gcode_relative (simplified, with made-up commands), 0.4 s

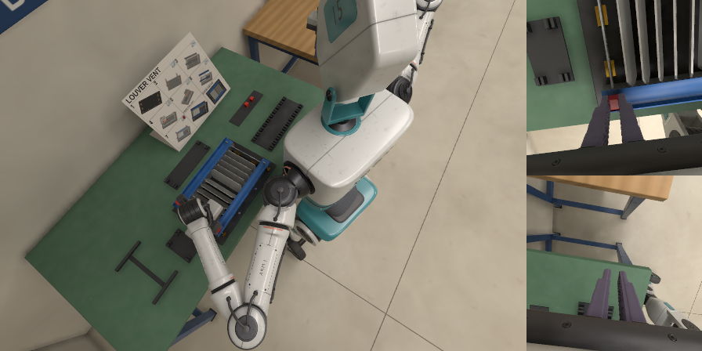R 438 -370 156, 0 -1 -100, -96 -27 1, 13. L 173 444 68, 0 1 -100, 26 -97 -1, 15. Base. Camera -95 371 929, 33 -21 -92, -67 -74 -7

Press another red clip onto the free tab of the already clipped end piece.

T2 G91 G1 X0.4 Y0.1 Z-0.9 A-0.1 B0.1 C0.0 S30.1
